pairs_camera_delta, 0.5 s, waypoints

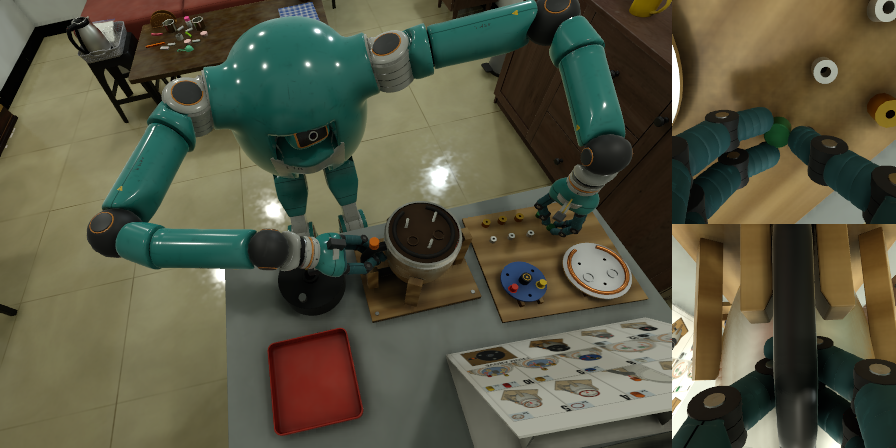R 88 71 721, 88 11 46, -18 -82 54, 0, tips 0 14 137, 12 -3 141, -12 -6 141. L 508 -2 818, 11 52 85, -70 -56 44, 6, tips 0 11 145, 12 -14 146, -12 -10 146. Base. Camera 784, -11 -53 -84

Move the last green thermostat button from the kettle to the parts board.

R: position x=-4 y=+2 z=-2 rotation rx=+0.1 ry=+0.0 rz=+0.0 thumb thumb_x=+0 thumb_y=+17 thumb_z=-15 index index_x=+0 index_y=-16 index_z=-10 middle middle_x=+0 middle_y=-14 middle_z=-8 | L: position x=+1 y=+10 z=+13 rotation rx=-0.3 ry=+0.1 rz=+0.0 grip=-6 thumb thumb_x=+0 thumb_y=-2 thumb_z=-1 index index_x=+0 index_y=+2 index_z=-1 middle middle_x=+0 middle_y=+2 middle_z=-1 | base forward=+0 left=+0 turn_left=+0.0
